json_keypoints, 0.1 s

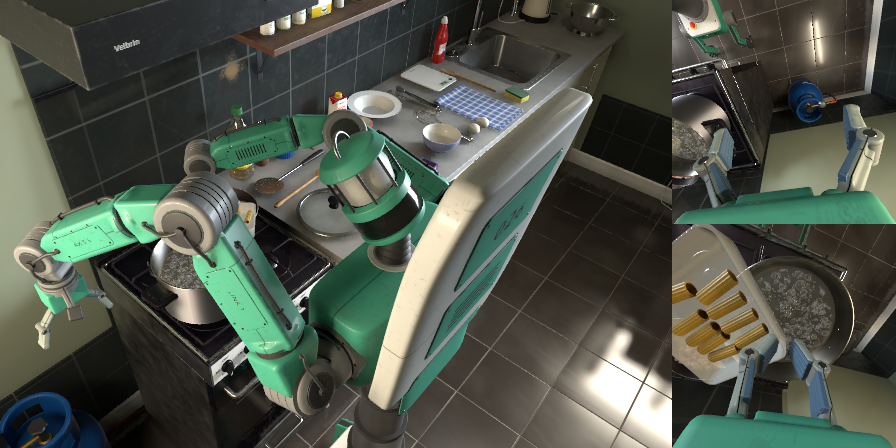R 542 89 246, 0 4 -100, -11 99 4, 15. L 467 477 294, 0 0 -100, 0 100 0, 116. Base. Camera -354 695 1215, 46 -59 -67, -76 -65 4
{"right": {"points": [541.6, 83.4, 365.5, 543.6, 71.4, 244.9, 539.8, 105.8, 246.4]}, "left": {"points": [467.4, 477.6, 413.6, 467.2, 545.3, 293.5, 467.2, 409.3, 293.8]}, "base": [0.0, 0.0, 0.000]}

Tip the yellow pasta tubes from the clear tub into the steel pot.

{"right": {"points": [547.1, 99.8, 368.4, 548.0, 103.3, 248.1, 545.8, 123.1, 250.3]}, "left": {"points": [467.4, 477.3, 413.8, 467.1, 545.1, 293.7, 467.1, 409.1, 293.9]}, "base": [0.0, -0.2, 0.000]}
